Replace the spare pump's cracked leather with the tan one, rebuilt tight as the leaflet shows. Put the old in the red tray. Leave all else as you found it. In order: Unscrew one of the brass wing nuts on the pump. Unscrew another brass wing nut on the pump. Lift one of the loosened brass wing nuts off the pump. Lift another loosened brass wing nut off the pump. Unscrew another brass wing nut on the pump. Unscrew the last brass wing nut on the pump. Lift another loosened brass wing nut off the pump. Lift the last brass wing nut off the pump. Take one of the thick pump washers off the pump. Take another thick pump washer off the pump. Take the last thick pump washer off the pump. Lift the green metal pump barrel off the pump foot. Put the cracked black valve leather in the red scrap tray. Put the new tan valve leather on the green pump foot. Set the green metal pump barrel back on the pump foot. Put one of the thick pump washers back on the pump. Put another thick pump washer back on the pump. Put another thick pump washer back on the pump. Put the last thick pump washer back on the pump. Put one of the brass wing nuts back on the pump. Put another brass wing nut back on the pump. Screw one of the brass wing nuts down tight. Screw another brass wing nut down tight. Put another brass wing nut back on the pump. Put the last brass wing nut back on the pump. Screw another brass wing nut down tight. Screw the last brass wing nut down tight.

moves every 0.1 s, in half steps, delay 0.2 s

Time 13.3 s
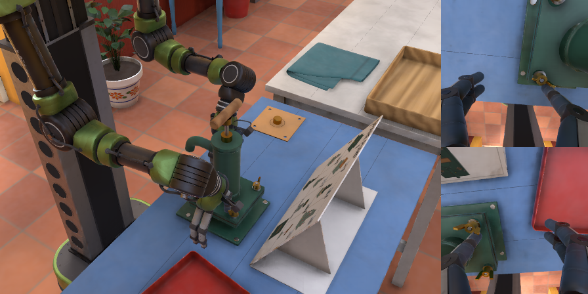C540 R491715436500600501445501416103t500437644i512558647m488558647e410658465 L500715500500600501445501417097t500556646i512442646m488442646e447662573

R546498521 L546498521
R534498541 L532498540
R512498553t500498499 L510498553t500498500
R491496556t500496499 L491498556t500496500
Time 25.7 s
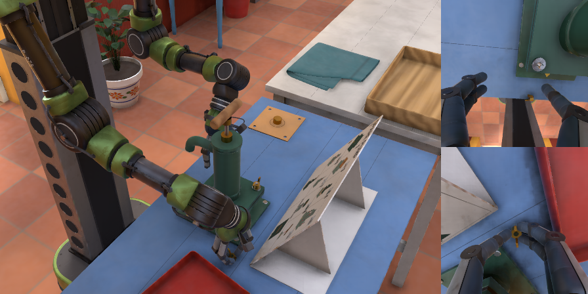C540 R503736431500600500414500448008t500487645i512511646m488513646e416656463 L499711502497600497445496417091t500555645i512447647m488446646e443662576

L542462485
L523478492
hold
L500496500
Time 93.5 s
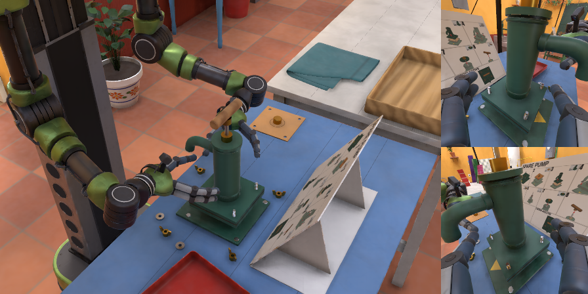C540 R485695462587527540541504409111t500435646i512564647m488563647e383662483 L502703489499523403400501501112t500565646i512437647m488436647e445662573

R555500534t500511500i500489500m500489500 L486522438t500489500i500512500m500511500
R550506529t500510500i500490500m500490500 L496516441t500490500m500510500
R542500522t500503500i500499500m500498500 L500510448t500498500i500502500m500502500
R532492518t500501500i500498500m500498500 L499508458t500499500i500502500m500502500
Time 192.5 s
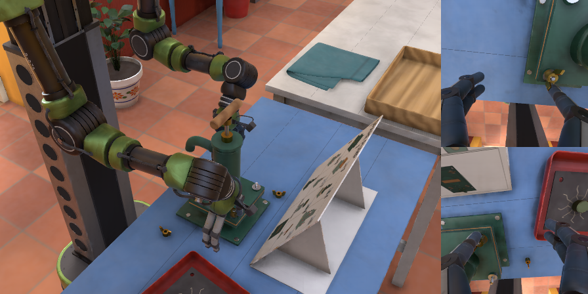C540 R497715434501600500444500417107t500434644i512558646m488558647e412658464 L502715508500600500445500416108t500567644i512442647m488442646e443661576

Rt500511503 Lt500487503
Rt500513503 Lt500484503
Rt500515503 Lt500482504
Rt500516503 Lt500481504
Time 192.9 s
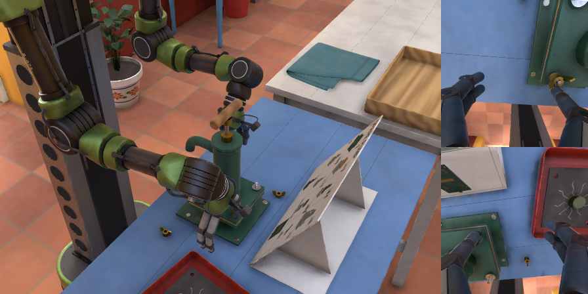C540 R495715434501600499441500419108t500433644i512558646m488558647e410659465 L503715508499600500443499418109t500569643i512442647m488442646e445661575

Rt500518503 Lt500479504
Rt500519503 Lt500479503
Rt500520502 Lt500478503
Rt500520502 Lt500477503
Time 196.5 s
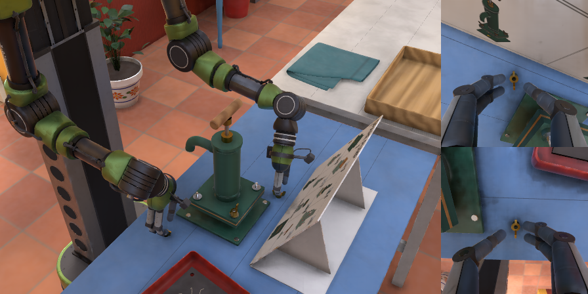C540 R459729452500600500455500411027t500478645i512522646m488522646e380661484 L537729484500600500472500404031t500524645i512477646m488476647e474658552

R498504501500506500500 L500506500500494500500
R497510503500510500500 L501510498500490500500
R497514503500512500500 L499510498500488500500
R497516503500512500500 L499514498500486500500
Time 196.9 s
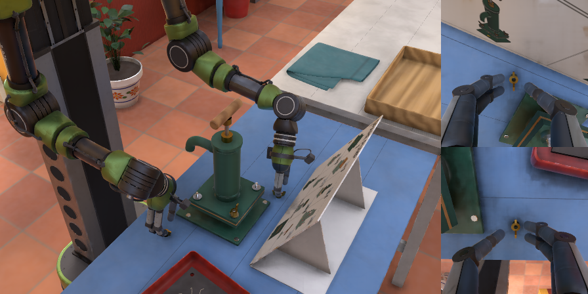C540 R459730452500600500453500412031t500475646i512523646m488524647e380661485 L537730484500600500475500403032t500525645i512476646m488476647e474658552

R497518503500512500500 L498518499500488500500
R498522501 L498522499500490500500
R498526501 L498526501
R499524502498502499500 L498524501
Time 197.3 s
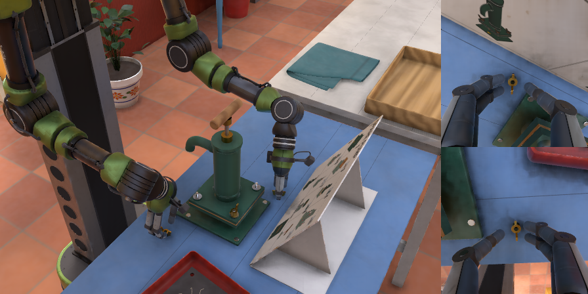C540 R458733452500600500447500415031t500475646i512523646m488524647e379661485 L537733484500600500482500402032t500525645i512476646m488476647e474658552

R499516502 L499516502
hold
hold
Rt500502500i500499500m500498500 Lt500498500i500502500m500503499
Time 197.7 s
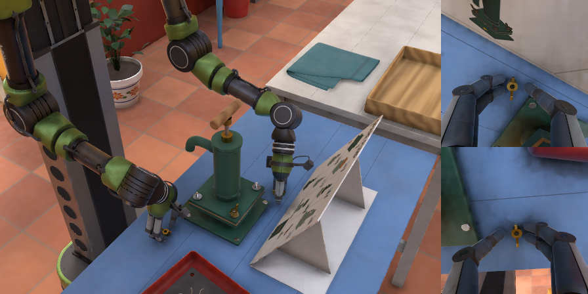C540 R459737452500600500446500416031t500475645i512523646m488524647e380661485 L537737484500600500483500402032t500525645i512476646m488476647e474657552

R498502499500502500500t500505500i500496500m500495500 Lt500495500i500504500m500506499
L500500500m500505500
R498502499500500500500t500505500i500496500m500495500 Lt500495500i500504500m500504500
Rt500505500i500496500m500495500 Lt500495500i500504500m500504500
Rt500505500i500496500m500495500 Lt500495500i500504500m500505500
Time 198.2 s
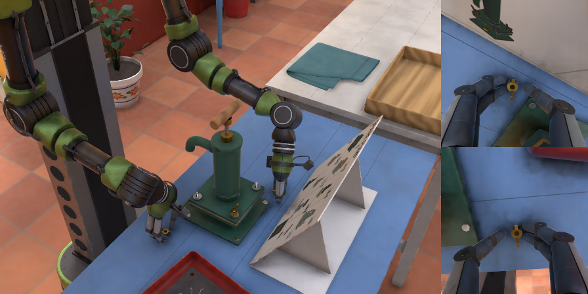C540 R459737452500600500445500416024t500479645i512520646m488520647e380661485 L537737484500600500483500402024t500521645i512479646m488481646e475657552

Rt500505500i500496501m500495500 Lt500495500i500504500
Rt500505500i500496500m500495500 Lt500495500i500504500m500504500
Rt500505500i500496500m500495500 Lt500495500i500504500m500505500
Rt500505500i500495500m500495500 Lt500495500i500504500m500505500
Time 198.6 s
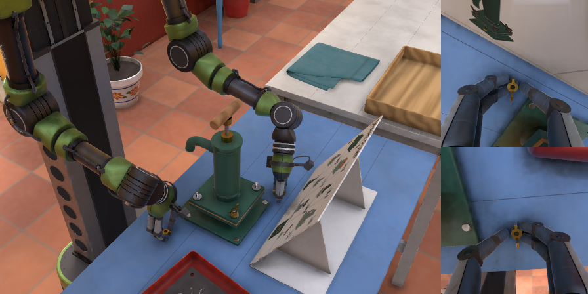C540 R459737452500600500446500416014t500483646i512515647m488514647e380661485 L538737484500600500483500402013t500515645i512484646m488485647e475657552

Rt500501500i500495500m500499500 Lt500501500i500504501m500500499
Ri500498500 L498502501i500504500m500499499
Rt500506497i500497498m500495498 Lt500497499i500500499m500503499
R498500499t500511496i500494497m500492497 L498500501t500492497i500502498m500507498
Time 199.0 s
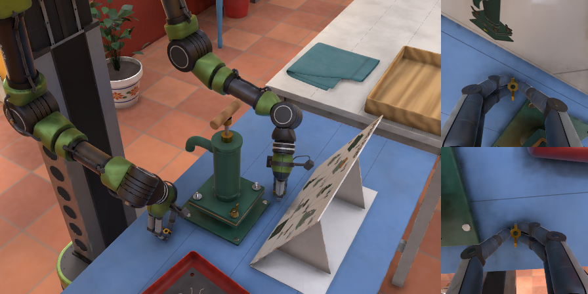C540 R459737452500600500446500416010t500485646i512512647m488512647e380661485 L538737484500600500483500402011t500514646i512487647m488486647e475657552

R496492499t500515494i500491496m500489496 L498490499t500487495i500506497m500511497
R496480499t500513495 L499480502t500486494i500509497m500512496
R499466502t500510496i500492497m500491497 L498464501500504500500
R506458508t500507497i500493497m500493497 L493454504500510500500t500488495
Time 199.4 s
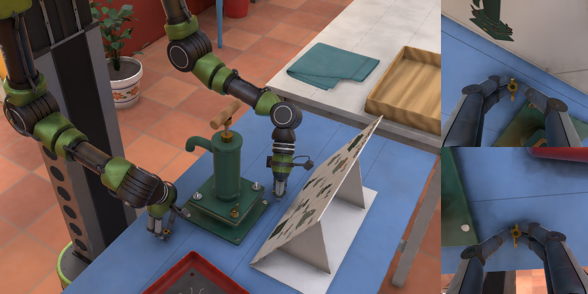C540 R458736452500600500446500416007t500488645i512512646m488511646e379661485 L538736484500600500483500402008t500512645i512487646m488487647e474658552

R521448521502500499500 L482444503500518500500i500509496m500512495
R536440533 L472438504501528498500
R550430545505502497500t500508497 L457430498501534498500
R556422551505502497500 L447422489500540500500
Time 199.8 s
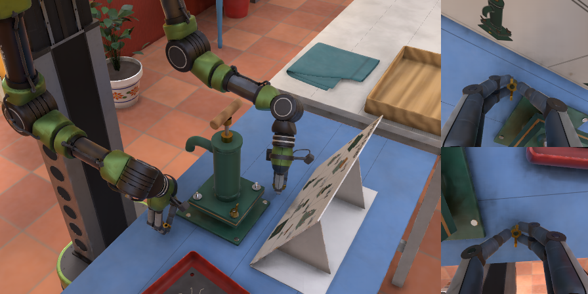C540 R461727454501600501446501416007t500487645i512512646m488511646e379661485 L535727484501600500474500404007t500512645i512488646m488487647e472658554

R557424549505502497500 L441422481499538502500
R554432544505502497500t500509497 L444428476499536502500
R548452534t500508497m500494498 L450452471501526502500
R540470526 L458476472501518502500
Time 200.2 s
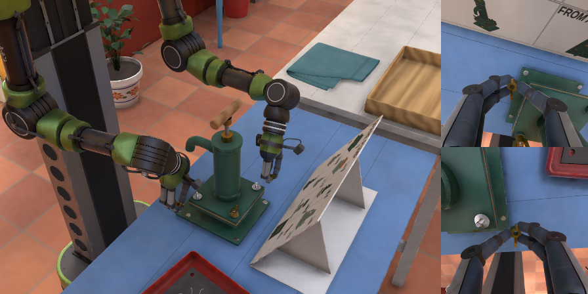C540 R470716462502600503445503417007t500487645i512512646m488511646e381661481 L527715482501600500455500411007t500512645i512488646m488487647e469659554

R527486514502500499500 L472494480501510502500
hold
R501498502
R498498501501500498500
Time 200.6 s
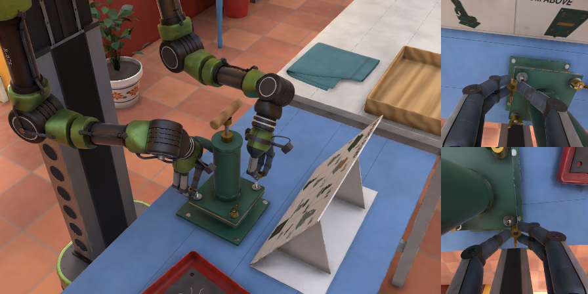C540 R477711466502600504444505417007t500487645i512512646m488511646e385662479 L521711478500600500445500416007t500512645i512488646m488487647e469659553

hold
R499500502 L498500499
R509506505 L495504488
R518510509 L491508479
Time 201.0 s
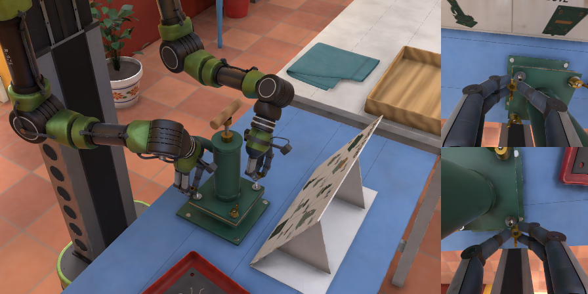C540 R477711466503600505444505417007t500487645i512512646m488511646e385662479 L521711478500600500445500416007t500512645i512488646m488487647e469659553

R516510509 L491508481
L493506490
R499504502 L497504497
R498504501
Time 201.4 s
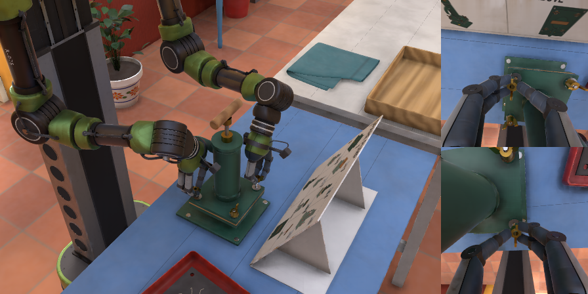C540 R479712467503600505445505417007t500487645i512512646m488511646e387662479 L520712475500600501445500416007t500512645i512488646m488487647e469659551

R498506501 L499504502
R499508502 L499506502t500489496m500512495
R499508502 L499508502
R499508502 L498508501
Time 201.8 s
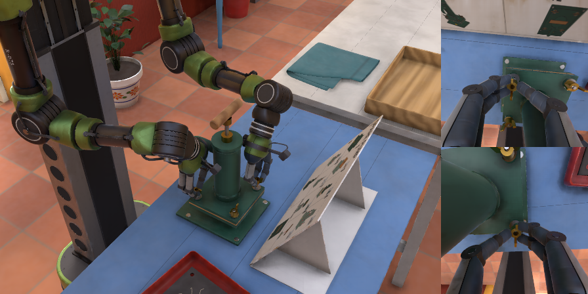C540 R479714467503600505444505417007t500487645i512512646m488511646e386662479 L519713474500600500445500416007t500512645i512488646m488487647e469659551

L498506501
R498502501
hold
hold
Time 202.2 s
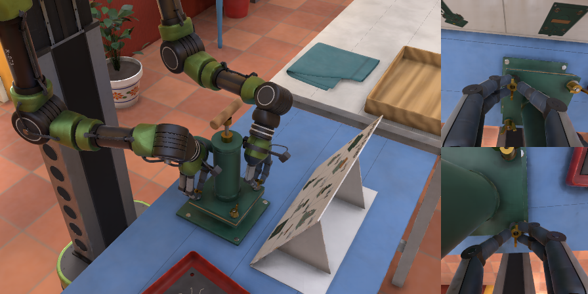C540 R480715467503600505445505417007t500487645i512512646m488511646e386662479 L519715474500600500445500416007t500512645i512488646m488487646e469659551

R498502499t500506498i500495498m500495498 L500502500t500491497i500507498m500509497
R498504499t500502499i500498499m500498499 L499504502t500497499i500502499m500503499
R495504495t500499500i500501500m500501500 L504502507t500501500i500499500m500499500
R491500489498500501500t500498500i500502500m500503500 L506500514t500502500i500498500m500498500
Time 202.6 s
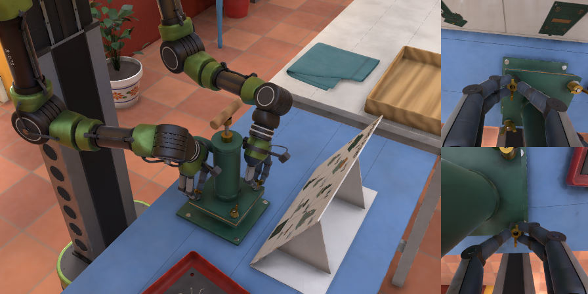C540 R480715467503600505445506417008t500486645i512512646m488511646e386662479 L520715474500600500445500416008t500513646i512488646m488487647e469659551

R486498482495500503500t500498499i500504500m500504500 L510498522t500502499i500496500m500496500
R484496477t500499499i500505500m500505500 L514496525t500501499i500495500m500495500
R480496474495500503500t500493498i500513500m500513500 L517496528t500508498i500487500m500488500
R479496471495500503500t500486498i500520501m500521501 L520496531501502498500t500515498i500480501m500481500
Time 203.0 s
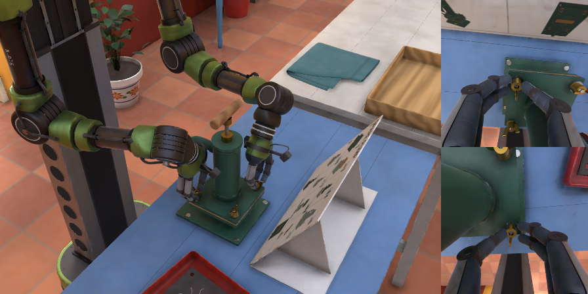C540 R478715465502600503445504417022t500475647i512515646m488514646e386662479 L521715477500600500445500416021t500523647i512485646m488484647e469659552

R479496471495500503500t500480497i500526501m500526501 L520498533t500521496i500473501m500475500
R482496470495502503500t500474496i500528500m500529500 L518496532t500527496i500471501m500472500
R493496475t500471495i500526499m500527499 L507496527500500500500t500530495i500473500m500473500
R504498478498500501500t500475496i500518499m500519499 L494496521t500525496
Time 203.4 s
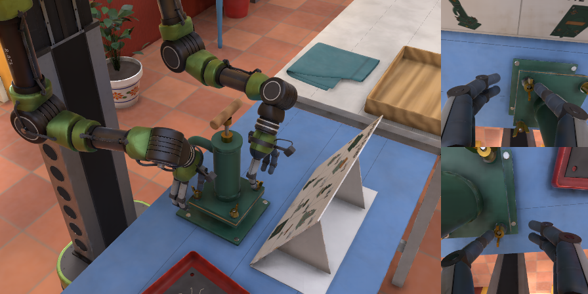C540 R475715460501600501445501417072t500451645i512540647m488539648e386662479 L524715482500600500444500417072t500549644i512460647m488460647e469659554

R512498479t500494501 L487498523t500505501i500491499
R511500474t500507503i500504500 L486500527t500493503
R503498468t500511504 L494500536t500489504
R492500462 L503500540
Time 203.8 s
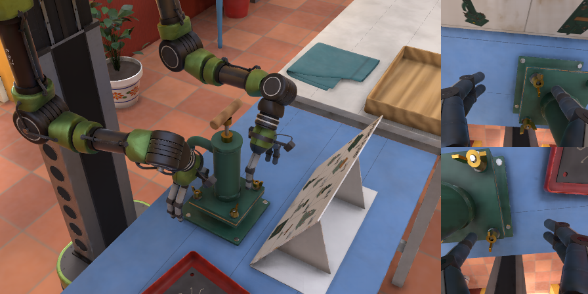C540 R476715456500600500445500417107t500433643i512557646m488557647e388662478 L523714486500600500445500417106t500566643i512442647m488442647e467660556

R475500464 L520500539
R460500472 L537500531t500497501
R451498490t500504501 L547498511t500496501
R449500511 L550498493t500495501
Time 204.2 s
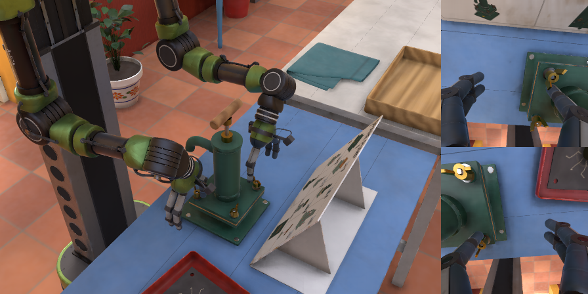C540 R473715450500600500445500417103t500438645i512558647m488558647e389662478 L526715492500600500444500417103t500563645i512442647m488442647e466660558

R458500530t500505501 L542498470t500494501
R472502546 L527500456t500497501
R495500553 L504498449t500499500
R515498550 L482498453t500502500
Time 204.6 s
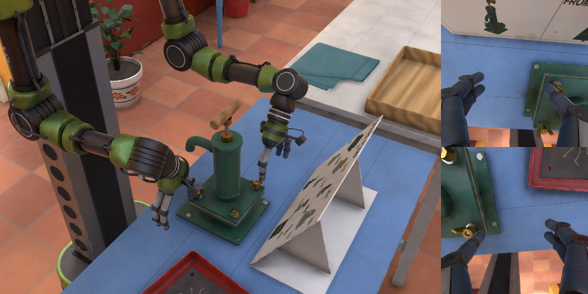C540 R466715453500600500444500417097t500443646i512558647m488558647e382661482 L533715489500600500444500417097t500556646i512442647m488442647e473658554

R533498536t500498499 L462498466t500503499
R546498519t500496499 L451498482t500504499
R549500495t500495498 L447500504t500505499
R546498476t500494499 L452500524t500505499
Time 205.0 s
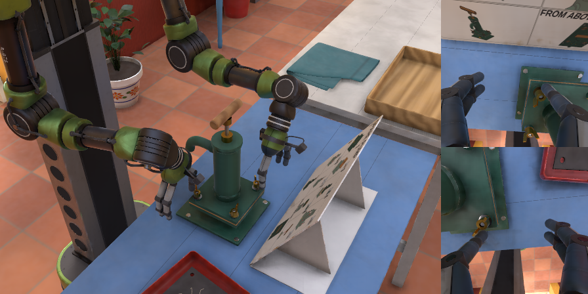C540 R471715460500600500445500417095t500445646i512558647m488558647e382661481 L529715482500600500444500417096t500555646i512442647m488442647e472658552

R528498458t500495499 L468500541t500505499
R510498449t500497500 L486500550
R486498453t500499500 L511500551
R467500462t500501500 L527500543
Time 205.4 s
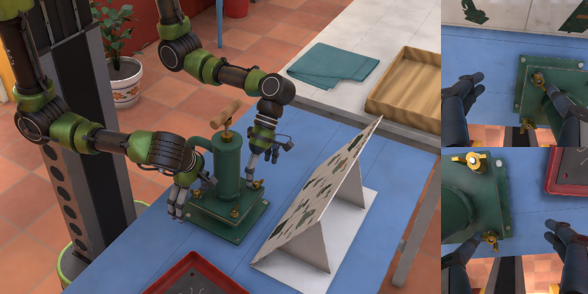C540 R477715454500600500445500417103t500438645i512558647m488558647e389662478 L523715487500600500445500417103t500562645i512442647m488442647e466660557

R454500479t500503501 L543498525t500497501
R447500497t500505501 L550498506t500495501
R452500522t500506501 L546498484t500494502
R462500539t500506501 L543498464t500493502
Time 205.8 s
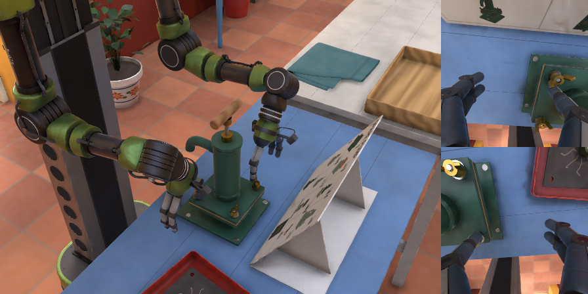C540 R470715449500600500444500417104t500437645i512558647m488558647e387662480 L528715493499600500444499417105t500564644i512442647m488442647e468660557

R484500549 L520500452
R504500551 L498498448
R525500544 L475498456t500501499
R539500532t500497500 L457498469t500503499
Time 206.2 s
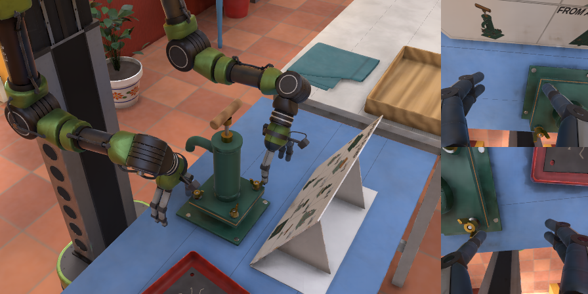C540 R467715456500600500444500417096t500445646i512558647m488558647e381661483 L533715486500600500444500417096t500556646i512442647m488442647e474658552

R547500509 L449498490t500505499
R549498487t500494499 L447500510t500506499
R538498467 L458500532t500506499
R524498453t500496499 L472500546
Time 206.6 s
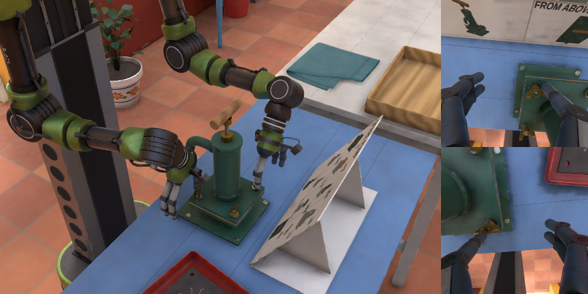C540 R475715458500600500445500417099t500442646i512558647m488558647e385662480 L525715483500600500445500417099t500558646i512442647m488442647e470659553

R498498449t500498500 L496500551
R478498454 L516500548
R459498470t500502501 L533500536t500498500
R450500486t500504501 L546500521t500496501
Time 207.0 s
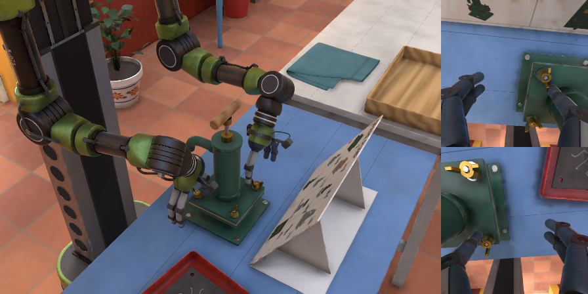C540 R475715451500600500445500417104t500436645i512558647m488558647e390662478 L524715490500600500445500417104t500564645i512442647m488442647e465660558

R449500511t500505501 L551498498t500494501
R454500529t500506501 L546498478t500493501
R472502546t500505500 L535496458t500494501
R492502552t500503500 L512498449
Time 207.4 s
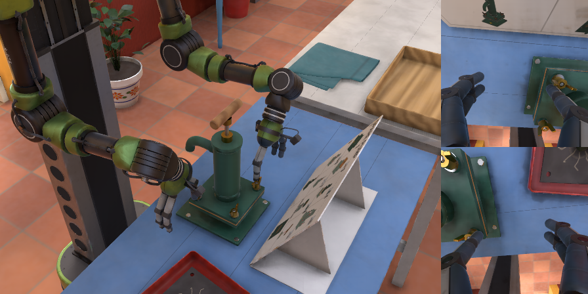C540 R468715451500600500444500417100t500440646i512558647m488558647e384662481 L531715491500600500444500417100t500560645i512442647m488442647e471659556

R516500548 L489498451
R530500540t500498500 L468498458t500502500
R544498521 L455500477t500504500
R549498502t500494499 L447500495t500505500
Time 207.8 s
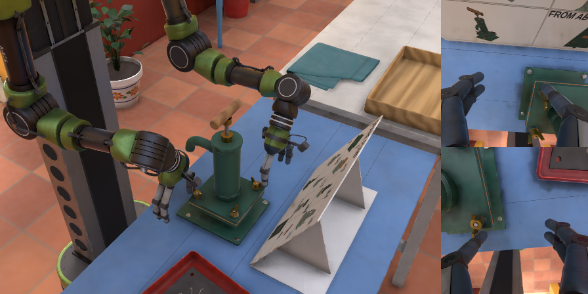C540 R468715459500600500444500417094t500446646i512558647m488558647e381661482 L532715483500600500444500417095t500554646i512442647m488442647e474658552

R546498478t500494499 L451500519t500506499
R534498460t500494499 L461500537t500505499
R512498449 L482500549t500504499
R489498449 L502500552
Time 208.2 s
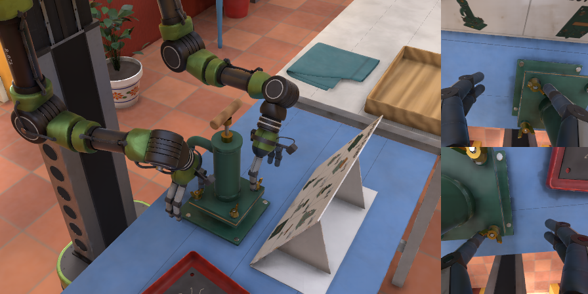C540 R476715457500600500445500417101t500439645i512558647m488558647e388662478 L524715484500600500445500417101t500560645i512442647m488442647e468660555

R467500462 L523500544t500499500
R455500475t500503501 L536500533
R449500498t500505501 L547498511t500495501
R449500517t500506501 L550498491t500494501
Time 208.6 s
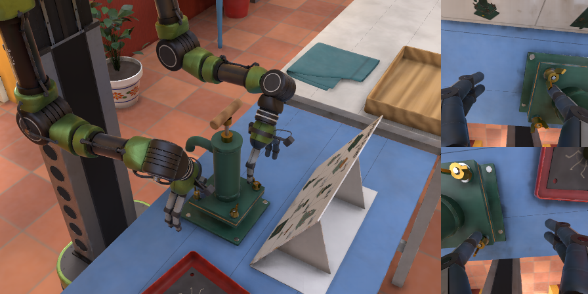C540 R473715449500600500444500417105t500436644i512558647m488558647e388662479 L526715492500600500444500417105t500565644i512442647m488442647e466660558

R462500537t500506501 L544498471t500493501
R478500548t500504501 L530498454
R504500553 L505498447t500498501
R522500546 L483498451
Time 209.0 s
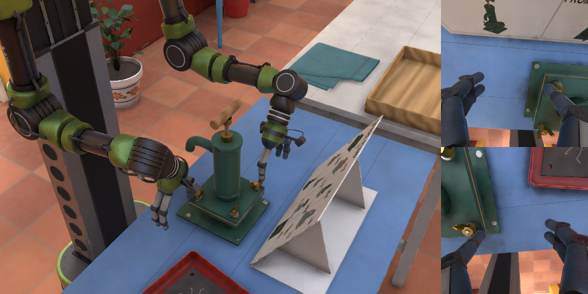C540 R466715455500600500444500417097t500444646i512558647m488558647e382661482 L533716488500600500444500417097t500556646i512442647m488442647e473658554

R539500532t500497499 L462498466t500502500
R547498511t500495499 L451498484t500504499
R547496488t500494499 L448498506t500506499
R540496470t500494499 L456500525t500506499
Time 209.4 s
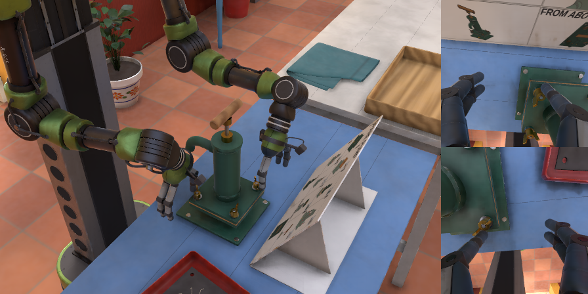C540 R472716459500600500445500417097t500444646i512558647m488558647e383661481 L528715482500600500445500417096t500555646i512442647m488442647e472658552

R521496456 L472498542t500505499
R502498451t500498499 L488498549
R479498457 L510498546t500501500
R463498469t500502500 L526500539t500499500
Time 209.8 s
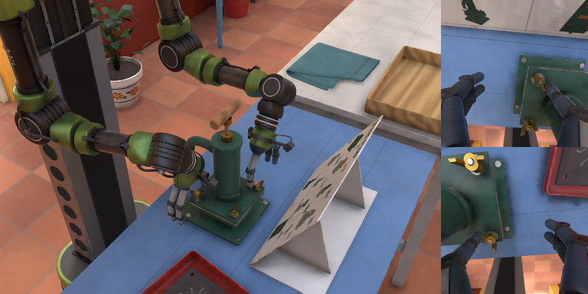C540 R476715453500600500445500417103t500437645i512558647m488558647e389662478 L523715487500600500445500417103t500562645i512442647m488442647e466660557

R460498489t500504501 L533500522t500497501
R464500502t500505501 L534498505t500495501
R474500509t500505501 L524496496t500494501
Rt500505501 Lt500494501
